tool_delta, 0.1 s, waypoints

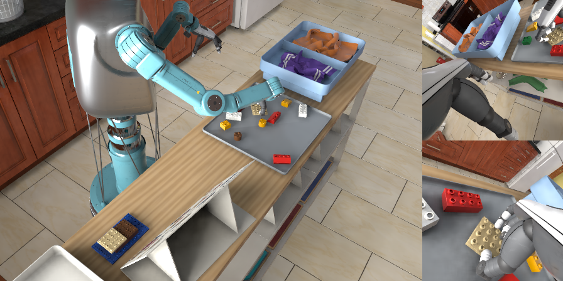R 239 1128 1327, 0 100 0, -8 0 100, 30, tips 15 16 108, 16 78 108, 6 43 72. L 5 965 1508, 0 100 0, -94 0 -34, 96, tips 15 12 123, 21 -106 124, 4 -106 125. Base. Camera 1915, 2 71 71, 100 -3 0

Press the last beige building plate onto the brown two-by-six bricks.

R504496486500500500485t501506500i501494500m500500496 L500499500 B500500500
